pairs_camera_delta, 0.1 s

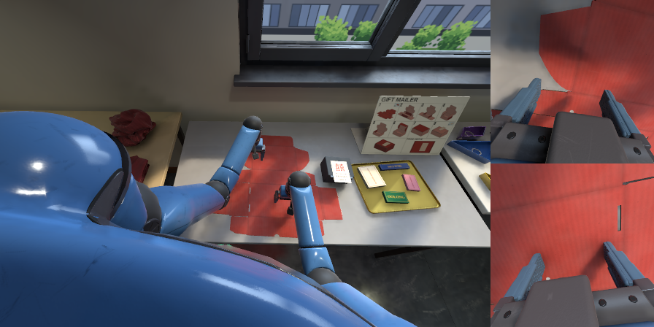R 193 169 863, 0 47 88, 100 4 -2, 94. L 31 -32 931, 0 54 84, 100 3 -2, 94. Base. Camera 1596, 0 -53 -85

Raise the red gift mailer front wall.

R: position x=+0 y=+4 z=+3 rotation rx=-0.1 ry=-0.2 rz=-0.4 grip=+1 | L: position x=+0 y=+0 z=+0 | base forward=-15 left=-8 turn_left=+0.3
